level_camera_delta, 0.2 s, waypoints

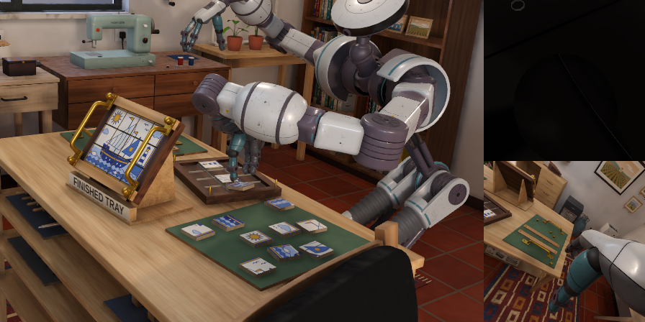R -103 399 2404, 0 100 0, -84 0 -55, 119, tips 21 -14 152, 30 130 154, 6 130 155. L 49 624 1734, 9 99 -13, -51 -7 -86, 67, tips 21 -14 153, 30 -101 155, 5 -101 154. Base. Camera 693, 2 32 95, 100 -8 0

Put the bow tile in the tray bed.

R500500500t500500500i500500500 L501508493499505499501t500501500i500500500 B500500500
